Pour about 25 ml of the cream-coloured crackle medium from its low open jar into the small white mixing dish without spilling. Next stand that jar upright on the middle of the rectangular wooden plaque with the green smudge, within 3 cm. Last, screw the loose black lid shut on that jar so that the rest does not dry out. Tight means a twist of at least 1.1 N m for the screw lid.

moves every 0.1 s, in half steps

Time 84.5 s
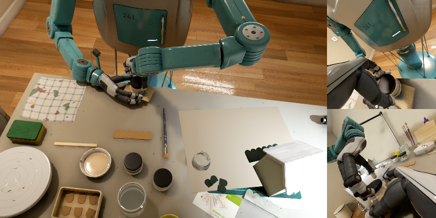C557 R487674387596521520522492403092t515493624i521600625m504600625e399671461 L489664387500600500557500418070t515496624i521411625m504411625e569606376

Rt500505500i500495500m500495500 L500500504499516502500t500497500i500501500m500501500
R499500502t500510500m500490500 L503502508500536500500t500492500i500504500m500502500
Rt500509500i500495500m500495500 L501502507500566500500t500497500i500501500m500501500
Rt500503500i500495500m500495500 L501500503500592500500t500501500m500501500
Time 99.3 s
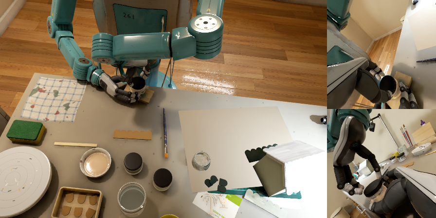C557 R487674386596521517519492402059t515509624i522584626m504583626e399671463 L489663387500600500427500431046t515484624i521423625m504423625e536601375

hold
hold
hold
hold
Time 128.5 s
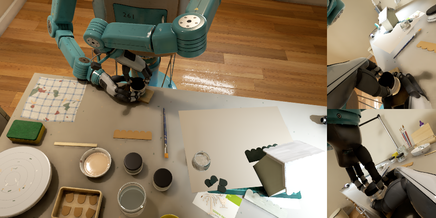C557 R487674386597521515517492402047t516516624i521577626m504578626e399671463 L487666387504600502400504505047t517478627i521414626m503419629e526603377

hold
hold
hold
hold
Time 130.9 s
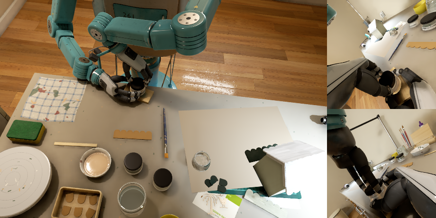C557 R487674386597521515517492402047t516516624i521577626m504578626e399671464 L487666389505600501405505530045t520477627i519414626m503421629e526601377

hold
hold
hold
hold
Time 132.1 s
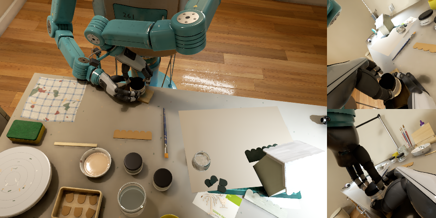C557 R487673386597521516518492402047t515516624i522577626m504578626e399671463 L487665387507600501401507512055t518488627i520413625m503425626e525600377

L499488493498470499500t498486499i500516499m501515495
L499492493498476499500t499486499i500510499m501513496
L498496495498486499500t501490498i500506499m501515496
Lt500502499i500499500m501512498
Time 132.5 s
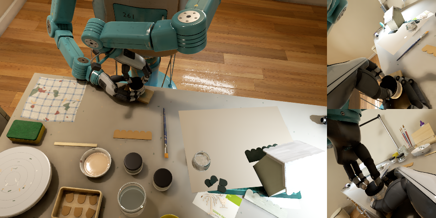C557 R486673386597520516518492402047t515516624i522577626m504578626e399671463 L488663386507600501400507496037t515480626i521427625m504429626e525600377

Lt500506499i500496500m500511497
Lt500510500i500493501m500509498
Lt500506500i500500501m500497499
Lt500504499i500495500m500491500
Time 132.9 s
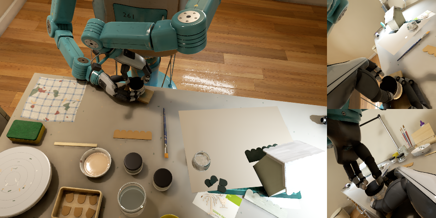C557 R486673386596520516518492402047t515516624i522577626m504578626e399671463 L488663386508600501400508495048t515488626i521422626m503428627e525600377

Lt500501499m501491500
Lm501491499
Lm500496499
Lm500500499
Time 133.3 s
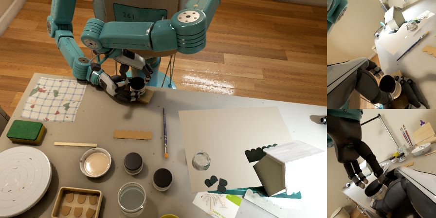C557 R487673386596521517519492402047t514516624i522577626m504578626e399671463 L487663386507600501400507495056t515489625i521418625m504418626e525600377

Rt501528493m500487496
hold
hold
hold
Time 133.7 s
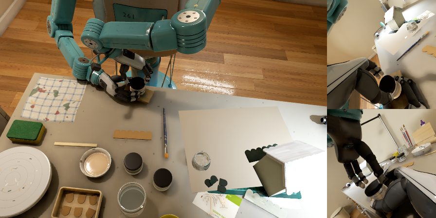C557 R487673386596521517519492402047t515516624i522577626m504578626e399671463 L487663386507600500400507495056t515489625i521418625m504419626e525600377

hold
L496502500
L493504501
Rt502528493 L496508500
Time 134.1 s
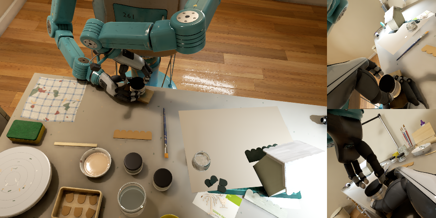C557 R487673386596521517519492402047t515516624i522577626m504578626e399671463 L487663386507600501400507495056t515489625i521418625m504419626e524600378

L498512499
L500512500
L500516500m500501500
Lm500502501
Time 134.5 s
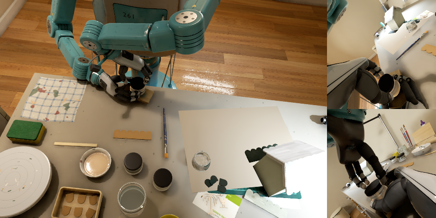C557 R487674386596521517519492402047t515516624i522577626m504578626e399671463 L487664386508600501400508496056t515489625i521418625m504419624e524601378

Lm500502502
Lm500505503
Lm500506503
Lm501507502
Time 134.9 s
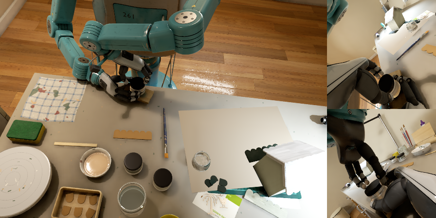C557 R487674386596521517518492402047t515516624i522577626m504578626e399671463 L487664386509600501401509496055t515489625i521418625m504421625e524601378

L498510499m501505502
L496502500m501503502
L497500501m500501502
L498502504m499499501
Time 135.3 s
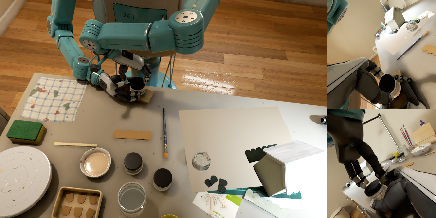C557 R487674386596521517519492402047t515516624i522577626m504578626e399671463 L487663386509600501400509496055t515489625i521418625m505421627e524601378

L500506504m499498499
L499510502m498496498
L499514502m498494497
L499516502m498495498
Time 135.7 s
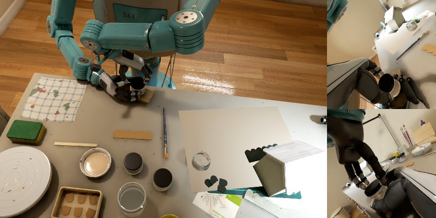C557 R487673386596521517519492402047t515515624i522576626m504578626e399671463 L487664387508600500400508496056t515489625i521418625m504419624e524601378

L499516502m498497500
Li501501501m499500503
Li501503502m501503502
Li500505502m502504501
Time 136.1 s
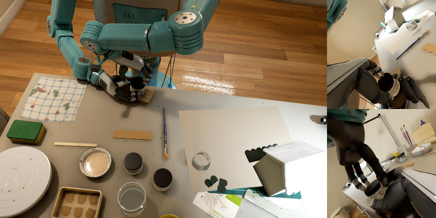C557 R487674386596521517519492402047t516515624i522576626m504578626e399671463 L487665387509600500400509496057t515489625i522418625m502416625e523602378

Lm503505500
Li499504500m503507500
L497514501502500505500i498503500m502507500
L496514500501500507500i498501499
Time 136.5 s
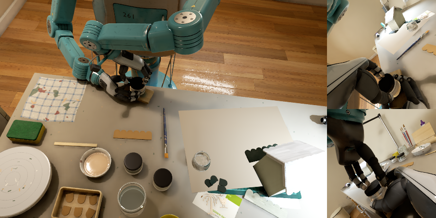C557 R487674386596521517519492402047t516515624i522576626m504578626e399671463 L487665387509600500401509496054t515489625i522421626m505420625e523601378

L496514500500500509500i497498499m500505500
L493516501i497496498m499505499
Li497495498m499505499
L496514500501498507500i499495500m498505500
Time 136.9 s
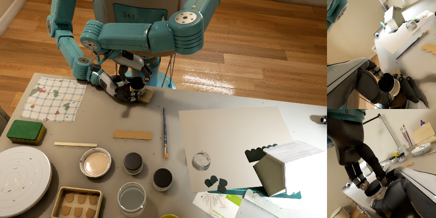C557 R487674386596521517519492402047t515515624i522576626m504578626e399671463 L486665387508600500400508496057t515489625i519417624m504418624e524602378

Li502497502m499507501
Li504504502m499508501
L495512502i505506502m500507502
Lt500484500i502501501m501502501
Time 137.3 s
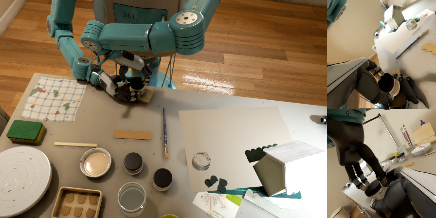C557 R487674386596521517519492402047t515515624i522576626m504577626e399671463 L486665387507600500400507495057t515489625i522416626m503420625e524602378

Lt498483501i499498500m501500501
L496512500500500504500t500475496i498498499m500499500
Lt501473492i498505499m500508500
Lt501475492i498508499m500510501
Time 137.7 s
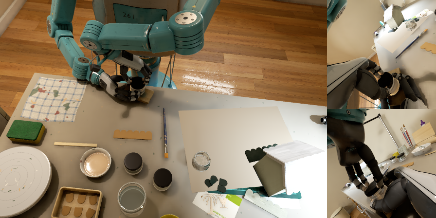C557 R487673386596521517519492402047t515515624i522576626m504578625e399671463 L486665387507600501400507496046t514474624i522411625m504415625e524602378

Lt501479494i499510500m500512501
Li499511500m500513500
Lm501514500
Li500508500
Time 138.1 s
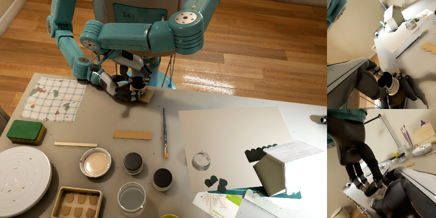C557 R487673387596521517519492402047t515515624i522576626m504578625e399671463 L486665387507600501400507496044t513472624i521413625m503414626e524602378

Lt502479493i500507500m500512500
hold
hold
L499516497503500503500
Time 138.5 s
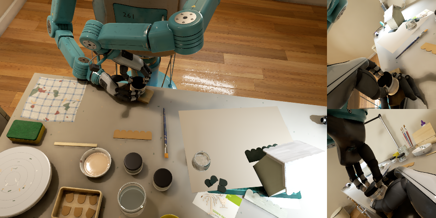C557 R487673387596521517519492402047t515515624i522576626m504578625e399671463 L486665387507600501400507496043t513471623i521414625m503413627e524602378

L496520494506500501500
L497522492507498499500
L497522492506498501500
L497524492508498502500
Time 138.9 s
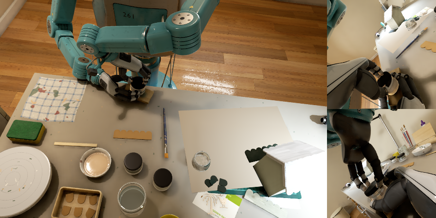C557 R487673386596521517519492402047t516515624i522576626m504578625e399671463 L485665386511599506401511496042t512470623i520413625m503412627e522603379

L497526492508500502500
Lt506482494e500504500
Lt507484495
Lt508484495
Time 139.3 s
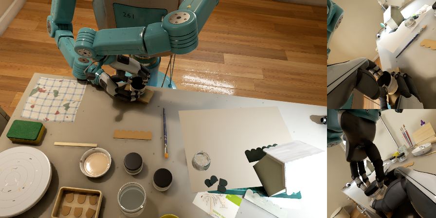C557 R487673386596521517519492402047t516516624i522577626m504578625e399671463 L485666386514599510401514496042t513468623i520412625m502411627e520603379

Lt508484495
Lt508484495
L502520496497498507500
L502516496495498506500
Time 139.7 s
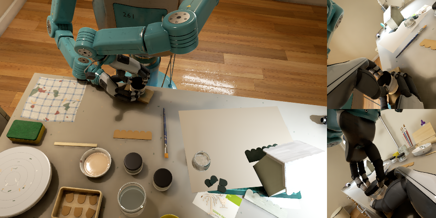C557 R487673386596521517519492402046t516516624i522577626m504578626e399671463 L485666386513599510401514496042t515469623i520412625m502411627e520603379

L501512498493500506500
L500508500493500506500
L500508500
L501508498t503483494
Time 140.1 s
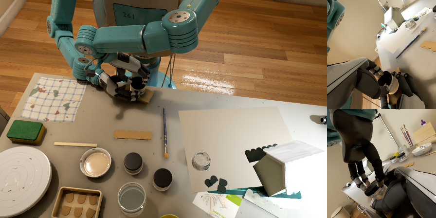C557 R487673386596521517519492402046t516516624i522577626m504578626e399671463 L485665387513599507401513496042t516469623i521412625m503412627e520602379

L502508496497498505500t501483494
Lt500483494
hold
Lt498504500i500495500m500497500
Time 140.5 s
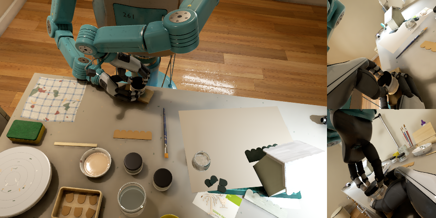C557 R487673386596521517519492402047t516516624i522577626m504578625e399671463 L485665386512599506401513496042t514469623i521412625m503412627e520602379

Lt500516500i500492500m500495500
Lt503518500i500491499m500493500
Lt503515500i500491499m500492501
Lt501502500i501496499m501493501
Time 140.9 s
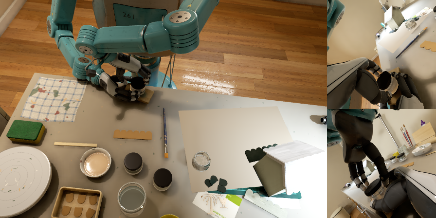C557 R487674386596521517519492402047t516516624i522576626m504578625e399671463 L485666386512599506401512495066t515485623i520403624m502405627e521602379

Lt500496500i500503500m501499500
Lt500496501i500506501m501504499
Lt500498501i500505501
Lm501503499
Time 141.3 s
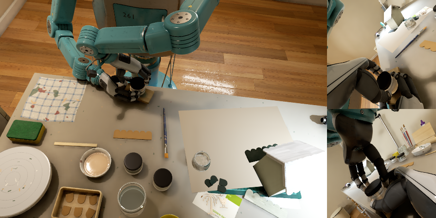C557 R487674386596521517519492402047t516516624i522576626m504578625e399671463 L485666386511599506401511496061t515482624i521406625m504406627e521602379

Li501503501
Li501504501m500501499
Li500505501m500502499
Li500506500m500503498
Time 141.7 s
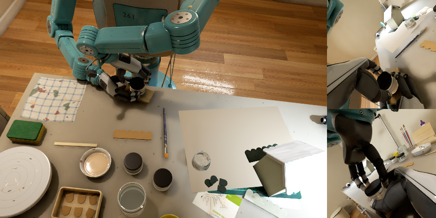C557 R487674386596521517518492402047t515515624i522576626m504578625e399671463 L485666386511599506401511495059t515482624i522408626m504408625e521602379

Li499505500
Rt501515498i499491499m500494499 L498496499499496502500m499502500
Rt500501500i500500501m500499500 L498488499498488504500i498503500m499501501
Rt500499500i500501500m500501500 L502482501497480503500i498501499m500500502
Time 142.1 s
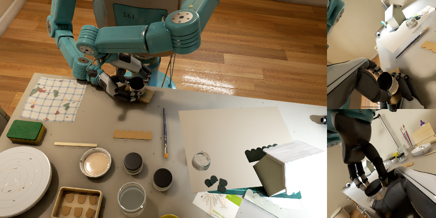C557 R487673386596521517518492402048t515514624i521577626m504578626e399671463 L485665386510599505401510492058t515482624i521409625m503410625e522602379

Rt500499500i500502500m500502500 L506484501496472505500i499500499m500499501
Rt500499500m500502500 L511492501496470505500i501498500m501499500e527510490
Rt500498500i500502500m500503500 L512498499496470505500i501498501e531518490
Rt500497500i500503500 L512500499496472505500t500501501
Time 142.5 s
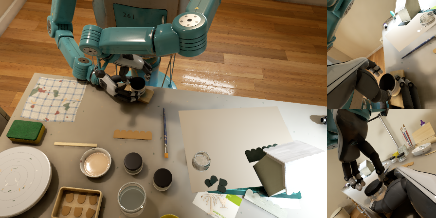C557 R487674386596521517519492402053t516512624i521579626m504581626e399671463 L486663386505600503404506471058t515482624i520409625m504409626e527603377

Rm500501500 L509500500496474505500t500501500i501499500
Rt500499500 L506500501497480503500m500499500
Rt500501500
hold
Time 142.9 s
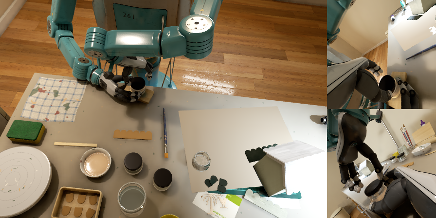C557 R487674386596521517519492402057t515510624i521582626m504582626e399671463 L488663386503600501409503458060t515483624i521408625m504408626e531603376

Rt500502500
hold
Rt500503500i500497499m500496499 Lt500509500i500507500m500507500
Rt500505500i500495499m500494499 L504500502
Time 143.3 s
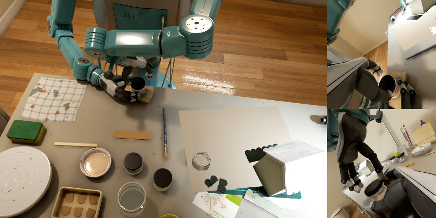C557 R487674386596521517519492402054t516512624i521581626m504581626e399671463 L488663386503600501409503458060t515485624i521410625m504409626e530603376

Ri500495500 L506500505
Rt499500500i500495500m500501500
Rt500505500i500497500m500499500 L502502501
Rt501517498i499492499m500495499 L500506500
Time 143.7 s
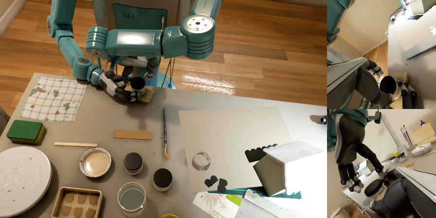C557 R487674386596521517519492402050t515513624i522577625m504579625e399671463 L489663386503600501409503458062t515492624i521415625m504415626e531603376

Rt502527495i499485497m500491498 L500510500
Rt502528494i499483497m500491498 L500510500
Rt501528494i499481496m500489498 L500508500
hold
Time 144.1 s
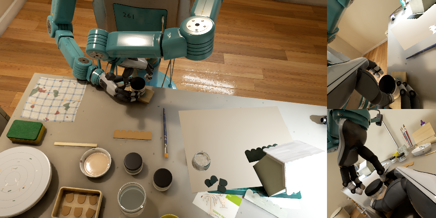C557 R487674386596521517519492402047t516516624i521577625m504578625e399671463 L489665386503600502409503458062t515492624i521415625m504415626e531604376

hold
hold
L498500499t500494500i500505500m500505500
L496500498
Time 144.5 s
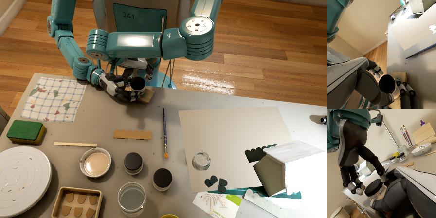C557 R487674386596521517519492402047t516515624i521576625m504578625e399671463 L489665386503600501409503458060t515491624i521416625m504416626e531604376

Li500505500m500505500
Lt500496500i500505500m500505500
Lt500496500i500501500m500505500
Lt500499500m500501499
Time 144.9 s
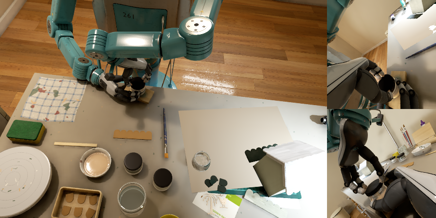C557 R487674386596521517519492402047t516515624i521576625m504578625e399671463 L488665386503600501409503458050t515486624i521420625m504421626e531604376

Lt500490499i499507499m500503499
Lt501479497i499514498m500506498
Lt502473494i499518497m500509498
Lt502477495i500515498
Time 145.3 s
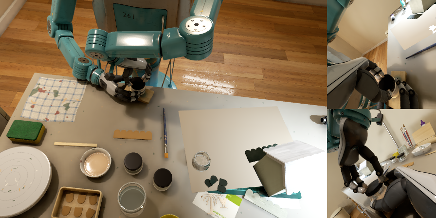C557 R487674386596521517519492402047t516516624i521576625m504578625e399671463 L488664386503600501409503458043t515482624i521425625m504423625e531604376

Lt501481497i500511499m500509499
Lt501486497i500511498
Lt501485497
Lt501484496i500512497
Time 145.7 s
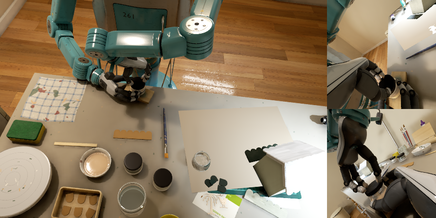C557 R487674386596521517519492402047t516516624i521576625m504578625e399671463 L488664386503600501409503458037t516477623i521426625m504424625e531604376

Lt501482496i500513497m500508498
L501510498
L501512498t501480495i499514497m500509498
L501516498
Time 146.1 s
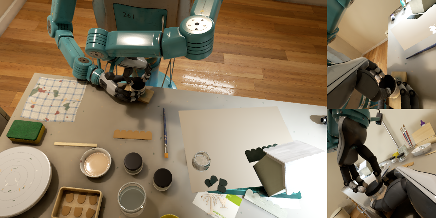C557 R487674386596521517518492402047t516516624i521577625m504578625e399671463 L488664386503600501409503458037t515477624i521426625m504424625e531604376

L501518498t502478494i500515497m501510498
L500520500
hold
L501520498
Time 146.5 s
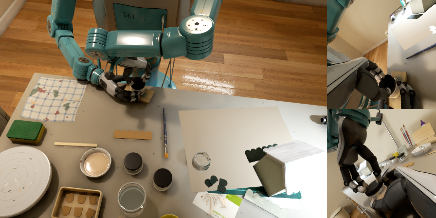C557 R487674386596521516518492402047t516516624i521577625m504578625e399671463 L488664386503600501409503458036t516477624i521426625m504424625e531604376

hold
hold
L501522498500504500500
L501526498500506500500
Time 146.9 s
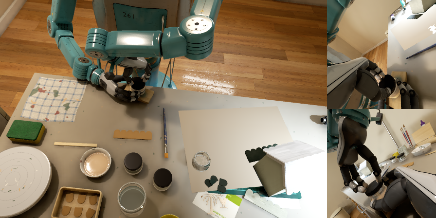C557 R487674386596521516518492402047t516516624i521577625m504578625e399671463 L488664386503600501409503459036t516476624i521426625m504424625e531604376

L501528498500506500500
L501530498502506501500
hold
hold
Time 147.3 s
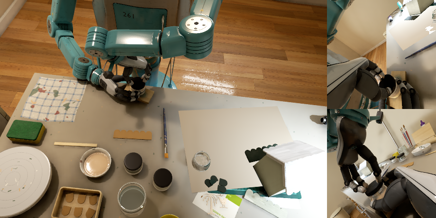C557 R487674386596521516518492402047t516516624i521577625m504578625e399671463 L488664387502600501407503462036t517476623i521426625m504424625e531604376

L500530496500510500500
L500530496500518500500
Rt500528493 L500530496500520500500
L500530496500520500500
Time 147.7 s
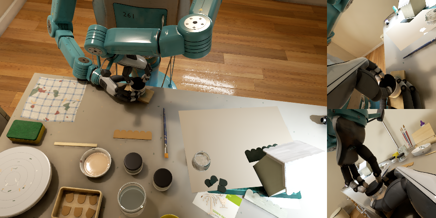C557 R487674386596521516518492402047t516516624i521577625m504578625e399671463 L488664387503600501405503470036t520476623i520425625m503425625e529603376

hold
hold
hold
L499530493500512500500
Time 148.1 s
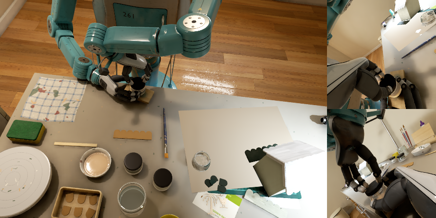C557 R487674386597521516518492402046t515516624i521577625m504578625e399671463 L488664387503600501403503475036t521475623i520425625m503425625e529603376

L499530493500520500500
L499530493500522500500
L499530493502522501500e497524501
hold
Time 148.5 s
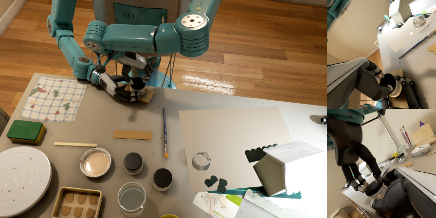C557 R487673386597521515517492402047t516516624i520577625m504578625e399671463 L488664387504600501401504486035t524474623i520424625m502425625e528603377

hold
hold
L499530493499512502500
L498532495500520500500
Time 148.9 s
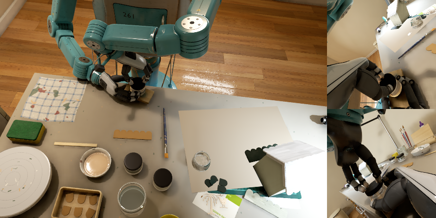C557 R487673386597521515517492402047t516516624i520577625m504578625e399671463 L488664387504600500401504489034t524474623i519424625m502425625e528604377

L498532495502522501500
L498532495502522501500
hold
L499532493501510503500
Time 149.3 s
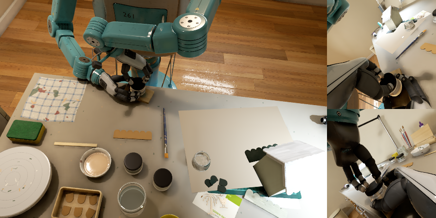C557 R487673386597521515517492402047t516516624i520577625m504578625e399671464 L487664388505600500400505500033t528472622i519423625m502425625e526603377

hold
Rt499528493i501481496
hold
L500532491501508503500
